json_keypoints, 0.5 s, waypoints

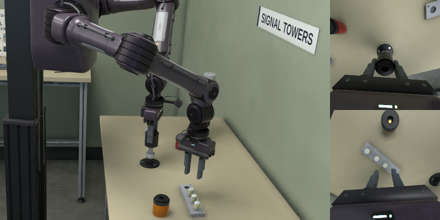R 505 -246 859, 0 0 -100, -83 56 0, 36. L 359 -14 871, -1 0 -100, -20 -98 0, 49. Base. Camera 382 -1548 1538, 1 94 -34, 100 2 8
{"right": {"points": [504.9, -246.3, 979.2, 528.4, -261.6, 859.1, 481.6, -230.1, 859.3]}, "left": {"points": [359.5, -14.5, 991.2, 352.0, -48.1, 871.2, 365.7, 19.6, 871.3]}, "base": [0.0, 0.0, 0.000]}

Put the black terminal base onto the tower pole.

{"right": {"points": [505.6, -245.9, 979.6, 529.0, -261.2, 859.5, 482.2, -229.6, 859.6]}, "left": {"points": [358.4, -14.5, 989.5, 329.7, -21.6, 869.5, 387.4, -6.9, 869.5]}}
